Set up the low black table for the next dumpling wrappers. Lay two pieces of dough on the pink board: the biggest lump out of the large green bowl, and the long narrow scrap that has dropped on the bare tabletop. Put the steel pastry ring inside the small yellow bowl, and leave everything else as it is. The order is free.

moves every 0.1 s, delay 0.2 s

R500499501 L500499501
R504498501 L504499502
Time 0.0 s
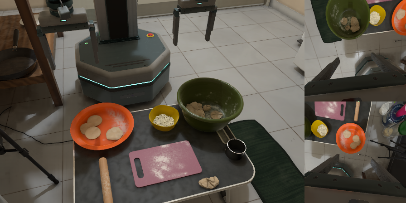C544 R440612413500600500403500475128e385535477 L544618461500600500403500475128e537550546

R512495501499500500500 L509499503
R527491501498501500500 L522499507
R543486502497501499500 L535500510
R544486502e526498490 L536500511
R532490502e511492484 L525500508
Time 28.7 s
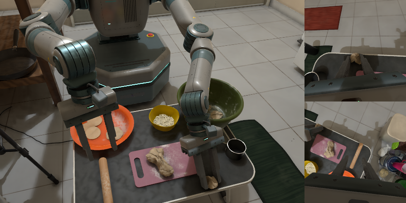C544 R469635341511598481413500451056e416587423 L550677338523583449409500459038e549611456

L500499501500500500497
L499499501500500500509
L499499501500500500497
hold
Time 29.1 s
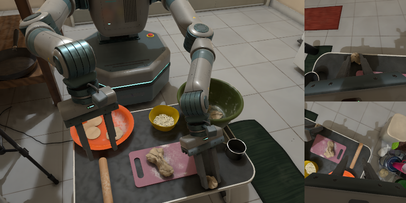C544 R469635341511598481413500451056e416587423 L550677338523583449409500458036e549611456

hold
L500499501500500500497
hold
L500499501500500500497
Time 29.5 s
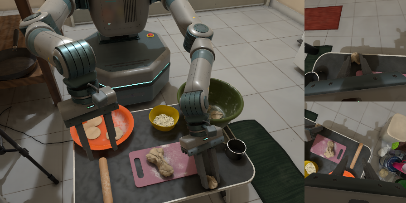C544 R469635341511598481413500451056e416587423 L550677338523583449409500458030e549611456

hold
L500499501500500500497
hold
L500499501500500500497
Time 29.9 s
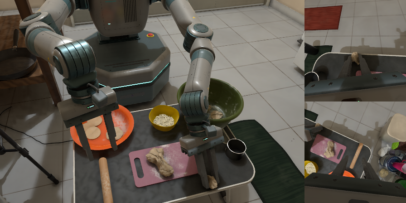C544 R469635341511598481413500451056e416587423 L550677338523583449409500458024e549611456

hold
hold
L500498501500500500497
hold
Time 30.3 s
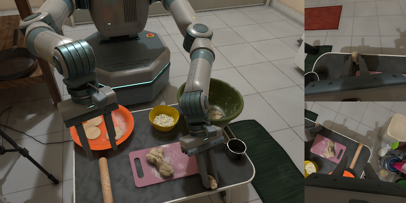C544 R469635341511598481413500451056e416587423 L550677338523583449409500458022e549611456

L500497501
L500492502
L499484502
L500472502e505483500
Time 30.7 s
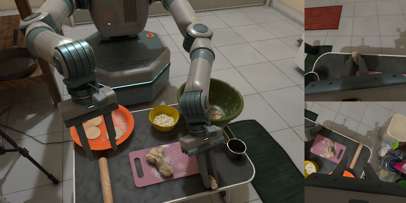C544 R469636341511598481413500451056e416587423 L550677338523583449409500458019e549611456

L499462502e505479499
L500462501e504479500
R500499502 L500470501
L500482501
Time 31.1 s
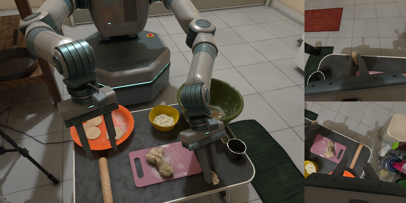C544 R469635341511598481413500451056e416586423 L550668338523583449409500458019e551606456

L500490501500500500497
L500495501500500500496
hold
hold
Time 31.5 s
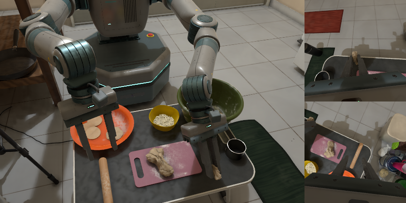C544 R469635341511598481413500451056e416587423 L550662338523583449409500458016e552602456

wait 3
L498499503500502500500
L495499506500506500500
L490498511500511500500
L486498516500517500500
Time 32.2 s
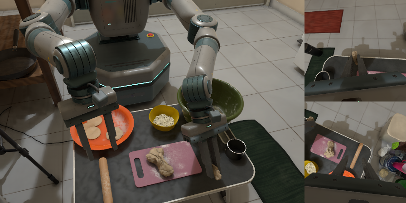C544 R469635341511598481413500451056e416587423 L550662338523583449409500459016e552602456

L482497520500521501500
L480497523500524501500
L479497523500525501500
L478496524500525501500
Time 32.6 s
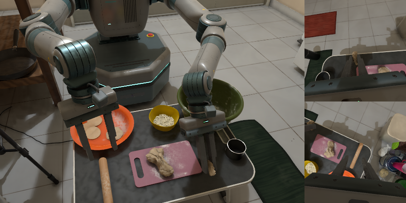C544 R469635341511598481413500451056e416587423 L546662342515583446404500473016e563603460

L478497524500525500500
L478499525500525500500
L477505524500526500500e522507516
L478511524500525501500
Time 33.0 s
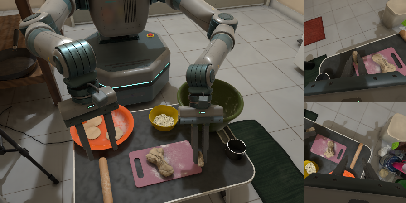C544 R469635341511598481413500451056e416587423 L539662350500583444400500500016e575604465

L482522520500521501500
L486529516500516501500
L492532510
L495526506500505500500
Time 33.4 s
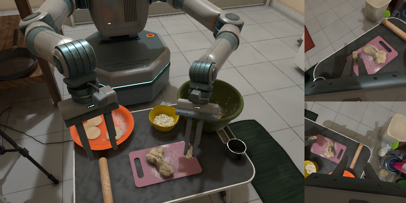C544 R469635341511598481413500451056e416586423 L533664358485583446404500527016e582607470

L498517503
hold
hold
hold
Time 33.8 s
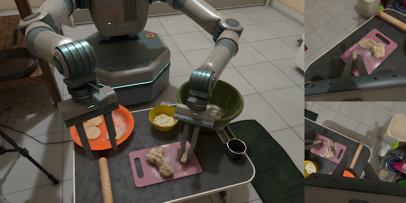C544 R469636341511598481413500451056e415586423 L531674360480583447406500535016e583613472

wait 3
L500498500
hold
L499498499
hold
hold
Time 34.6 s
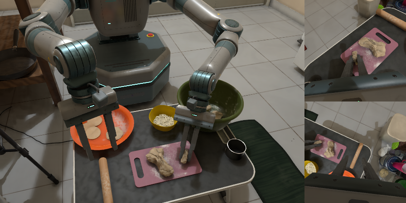C544 R469635341511598481413500451056e415586423 L531675360480583448406500535016e583613472

hold
hold
L500498501500500500522
hold
hold
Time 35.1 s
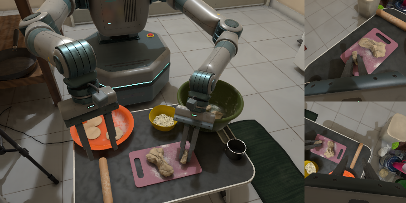C544 R469635341511598481413500451056e415586423 L531675360480583448406500535016e582613471

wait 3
L500493500
L501486500
L503471501501500500500
L509461503502499499540e503476498
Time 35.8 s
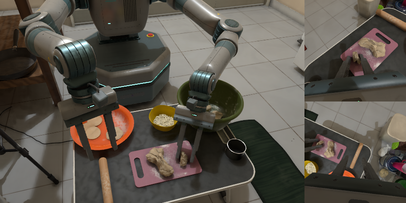C544 R469635341511598481413500451056e415586423 L531674360480583448406500535038e582613472

L526461505506497498540
L545470508510495497528
L560481511513494496500
L565487512514493496500
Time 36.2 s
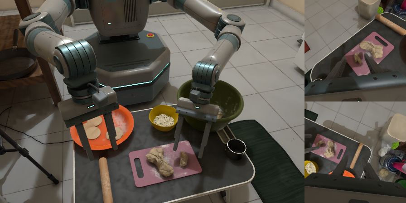C544 R469635341511598481413500451056e415586423 L533664361481584449406500534078e584607471

L566490513515493496500
L566491513515492496500
Re504501500 L563491514514493497500e487484490
L558492513513493497500e484485488
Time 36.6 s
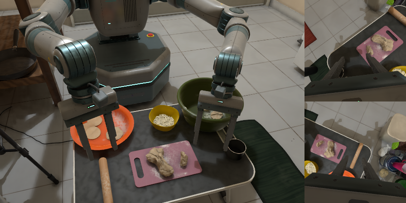C544 R469635341511598481413500451056e415586423 L553659363488591461404499527086e585601471

L546493511510495497500e483488487
L532495508508496498500e482493489
L518497505e487497492
L509497503
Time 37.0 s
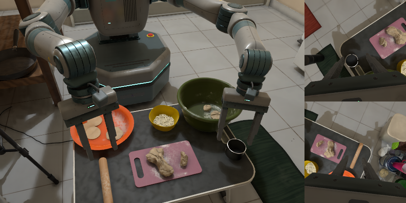C544 R469635341511598481413500451056e415587423 L572657366494596474402499520086e581596469

hold
hold
hold
hold
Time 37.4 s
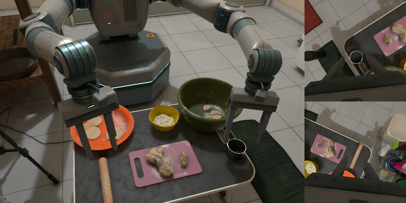C544 R469635341511598481413500451056e415587423 L577657367495597478402499518086e579594467

L499505501
L499513502
L499525502
L499533502
L499532502
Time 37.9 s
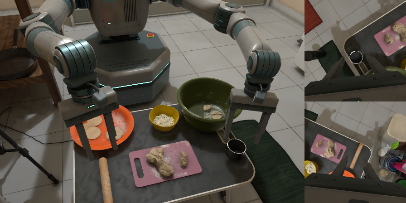C544 R469635341511598481413500451056e415587423 L577659367495597478402499518086e579595468

L500527501
L500515501
hold
hold
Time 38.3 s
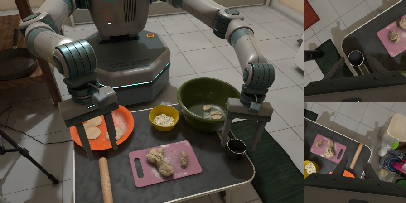C544 R469635341511598481413500451056e415587423 L577669368495597478402499518086e579601468

L500499501
hold
hold
L500499501500500500471
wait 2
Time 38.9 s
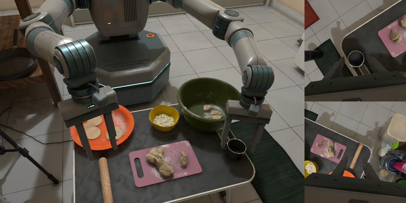C544 R469635341511598481413500451056e415587423 L577670368495597478402499518086e579602468

hold
hold
L499499501500500500495
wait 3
L500493500
L500485500
L500471500
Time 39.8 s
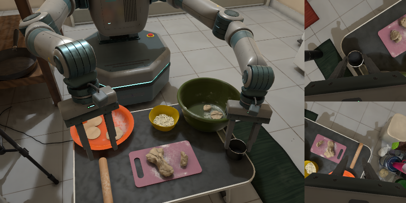C544 R469635341511598481413500451056e415587423 L577670368495597478402499518062e579602468

L499461501
L500461501e499479499
L500469502
L500481501
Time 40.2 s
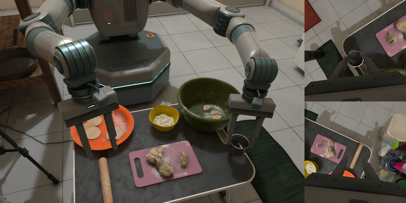C544 R469635341511598481413500451056e415587423 L577662368495597478402499518062e579599468

L499490501
hold
hold
hold
